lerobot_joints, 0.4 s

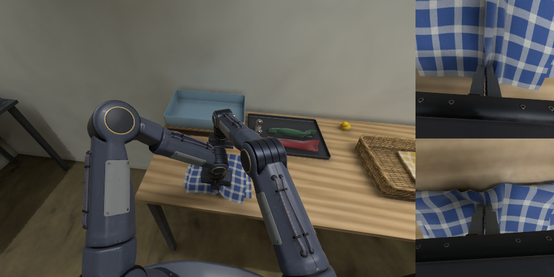R joints -27 80 -17 38 -2 71 24, 632 31 38, 0 -1 -100, -2 -100 1, 2. L joints -2 53 28 105 -68 49 74, 457 34 38, 15 0 -99, -2 -100 0, 2. Torso joints 569. Base. Head 8 45. Camera 55 12 725, 70 10 -71, 14 -99 0
{"right_j1.pos": -26.6, "right_j2.pos": 79.9, "right_j3.pos": -17.2, "right_j4.pos": 37.9, "right_j5.pos": -2.1, "right_j6.pos": 70.5, "right_j7.pos": 24.4, "right_grip.pos": 2, "left_j1.pos": -2.3, "left_j2.pos": 53.1, "left_j3.pos": 28.3, "left_j4.pos": 104.8, "left_j5.pos": -67.8, "left_j6.pos": 48.7, "left_j7.pos": 74.4, "left_grip.pos": 2, "t1.pos": 568.6, "forward.pos": 0.0, "left.pos": 0.0, "turn_left.pos": 0.0, "pan.pos": 8.1, "tilt.pos": 45.0}

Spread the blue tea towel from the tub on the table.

{"right_j1.pos": -25.7, "right_j2.pos": 82.2, "right_j3.pos": -17.2, "right_j4.pos": 37.0, "right_j5.pos": -2.1, "right_j6.pos": 68.9, "right_j7.pos": 24.3, "right_grip.pos": 2, "left_j1.pos": -2.2, "left_j2.pos": 56.0, "left_j3.pos": 26.6, "left_j4.pos": 104.6, "left_j5.pos": -71.1, "left_j6.pos": 46.6, "left_j7.pos": 76.6, "left_grip.pos": 2, "t1.pos": 568.3, "forward.pos": 0.0, "left.pos": 0.0, "turn_left.pos": 0.0, "pan.pos": 8.0, "tilt.pos": 45.1}
